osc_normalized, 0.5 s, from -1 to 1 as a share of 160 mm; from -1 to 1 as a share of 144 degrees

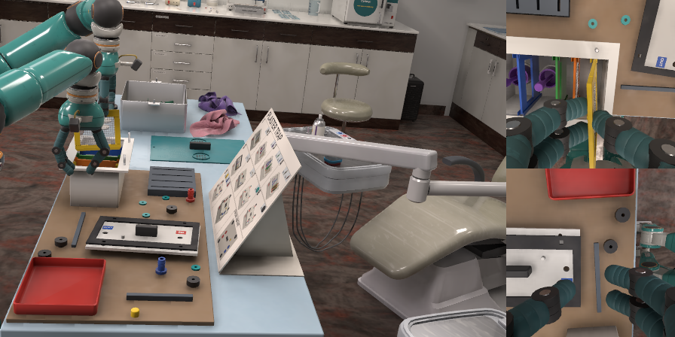R 398 -188 208, -2 1 -100, -100 0 2, 24, tips 0 -21 145, 12 20 147, -12 20 146. L 424 55 262, -1 1 -100, 1 -100 -1, 0, tips 0 8 145, 12 -9 146, -12 -7 147. Base. Camera 571 -1431 720, 14 92 -37, 99 -11 10

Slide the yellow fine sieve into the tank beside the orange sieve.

[0.000, 0.000, 0.000, 0.000, 0.000, 0.000, 0.62, 0.000, 0.000, 0.000, 0.000, 0.000, 0.000, 0.000, 0.000, 0.000, 0.010, -0.023, -0.278, 0.024, 0.027, -0.031, 1.00, 0.000, 0.000, 0.000, 0.000, 0.000, 0.000, 0.000, 0.000, 0.000, 0.000, 0.000, 0.000]
